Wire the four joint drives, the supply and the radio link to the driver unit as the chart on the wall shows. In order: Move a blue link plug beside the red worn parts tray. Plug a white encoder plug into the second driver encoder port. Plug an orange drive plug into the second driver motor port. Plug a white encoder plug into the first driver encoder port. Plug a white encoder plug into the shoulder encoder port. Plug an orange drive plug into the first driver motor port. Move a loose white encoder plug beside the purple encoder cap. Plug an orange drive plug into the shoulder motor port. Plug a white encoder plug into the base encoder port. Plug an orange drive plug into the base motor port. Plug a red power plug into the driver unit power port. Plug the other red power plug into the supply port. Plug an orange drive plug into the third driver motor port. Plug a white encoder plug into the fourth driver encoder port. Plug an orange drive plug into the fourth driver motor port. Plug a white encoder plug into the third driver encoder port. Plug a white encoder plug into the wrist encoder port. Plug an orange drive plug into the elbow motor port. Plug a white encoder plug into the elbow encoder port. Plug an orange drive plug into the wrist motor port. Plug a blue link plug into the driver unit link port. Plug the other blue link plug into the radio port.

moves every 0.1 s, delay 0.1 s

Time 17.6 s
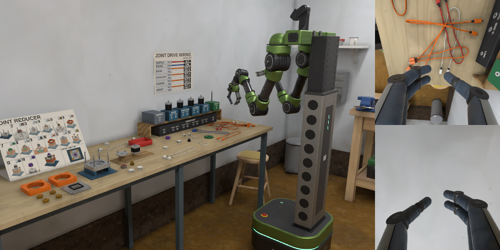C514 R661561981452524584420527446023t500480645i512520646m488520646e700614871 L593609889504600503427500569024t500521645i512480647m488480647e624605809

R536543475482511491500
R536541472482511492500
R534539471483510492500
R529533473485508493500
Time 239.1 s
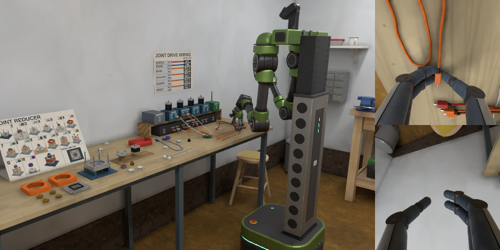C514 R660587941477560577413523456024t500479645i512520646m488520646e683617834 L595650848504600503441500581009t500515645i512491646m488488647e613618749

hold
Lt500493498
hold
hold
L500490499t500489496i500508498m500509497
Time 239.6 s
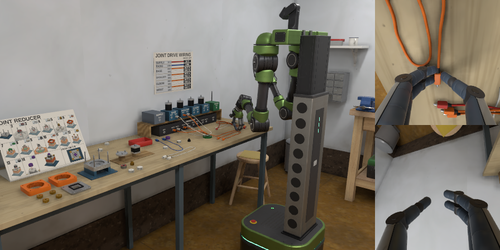C514 R660587941477560577413523456024t500479645i512520646m488520646e683617834 L595651848504600503441500581007t500514645i512491646m488489646e613618749

L500478499t500487494i500510496m500511495
L498460499501498500500i500511496
L496449497502494500500m500512495
L488442494504489501500
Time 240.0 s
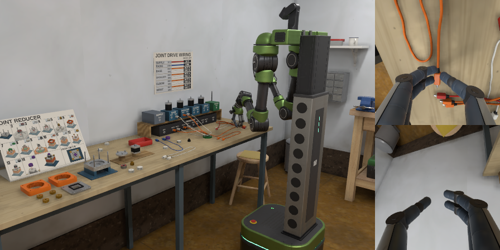C514 R660587941477560577413523456024t500479645i512520646m488520646e683617834 L595642848504600503440500580006t500513644i512491646m488488646e613618751

L480441491505485501500
L470446488505481500500
L463453486504479500500
L458461484503477500500
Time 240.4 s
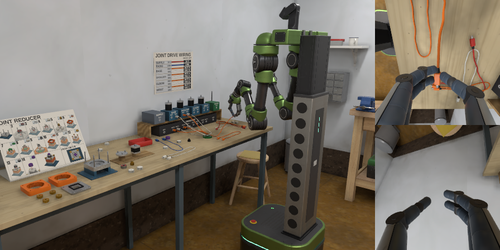C514 R660587941477560577413523456024t500479645i512520646m488520646e683617834 L587621845502599511426495567006t500512644i512491646m488488646e611617757

L455467483502477500500
L454472483501477499500
L453476482501477499500
L452480481501477500500
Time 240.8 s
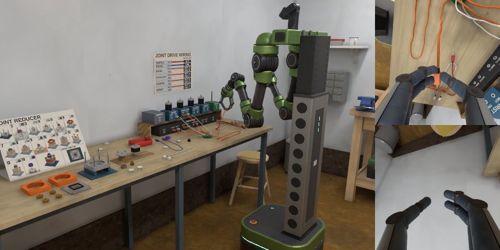C514 R660587941477560577413523456024t500479645i512520646m488520646e683617834 L571610840500599514410494543006t500512644i512491646m488488646e607615764

L451483481501478500500
L450487480500478500500
L450490479500477499500
L449494479499477499500
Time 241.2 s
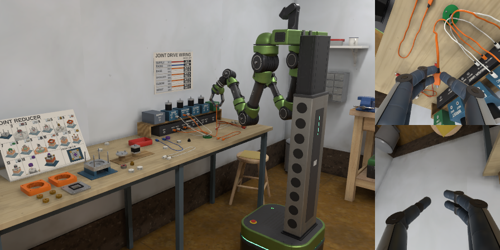C514 R660587941477560577413523456024t500479645i512520646m488520646e683617834 L552604833497599514401495516006t500512644i512491646m488488646e599613769

L449498479499477499500
L449502479498478499500
L449504478498478498500
L449506477499477498500
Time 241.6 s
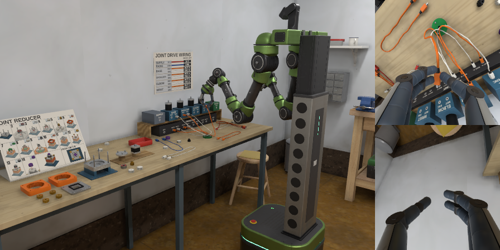C514 R660587941477560577413523456024t500479645i512520646m488520646e683617834 L533604826496599512401497487006t500512644i512491646m488488646e591610772

L448507477499477499500
L448508478499477500500
L447509479499478500500
L446513483498478499500
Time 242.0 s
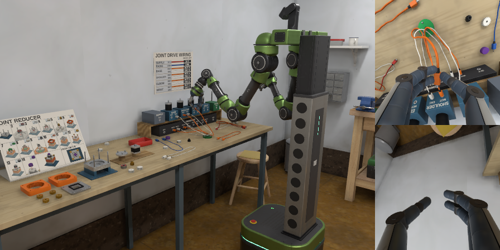C514 R660587941477560577413523456024t500479645i512520646m488520646e683617834 L514606818495599509409499459006t500512644i512491646m488488646e582606773

L444517488497478498500
L446524498495480496500
L450530507495483495500
L462530513496489497500
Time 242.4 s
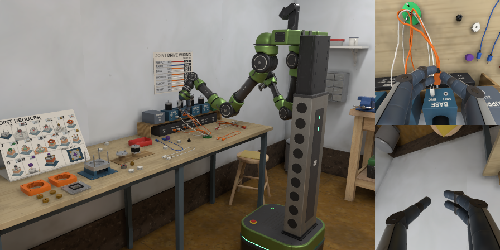C514 R660587941477560577413523456024t500479645i512520646m488520646e683617834 L494614815498600504423500437006t500512644i512491646m488488646e570600776

L474526515
L487515511
L496506505500500501500
hold
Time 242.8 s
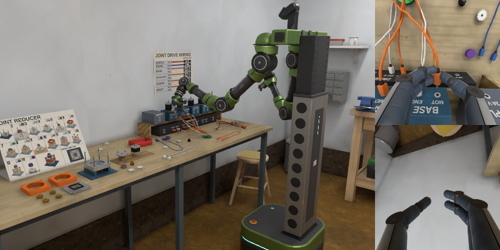C514 R660587941477560577413523456024t500479645i512520646m488520646e683617834 L485622820500600500427500431006t500512644i512491646m488488646e563593780

hold
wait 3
L501499500
hold
L501499500
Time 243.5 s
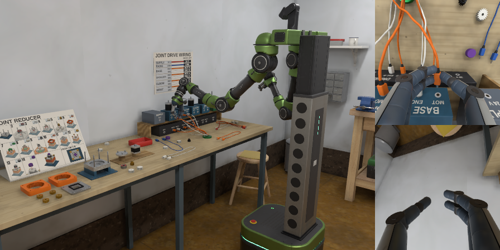C514 R660587941477560577413523456024t500479645i512520646m488520646e683617834 L485622820499600500427500431006t500512644i512491646m488488646e563592780

hold
hold
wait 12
L497500501
L493500503500501499500
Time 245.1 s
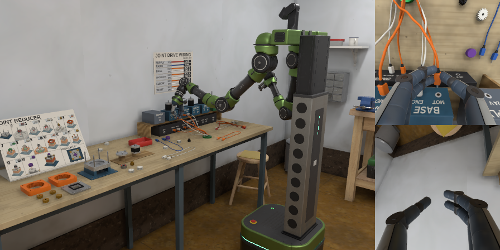C514 R660587941477560577413523456024t500479645i512520646m488520646e683617834 L485622820499600500427500431006t500512644i512491646m488488646e563592781

L490500506
L490500506499501499500
L492500506
L495499504
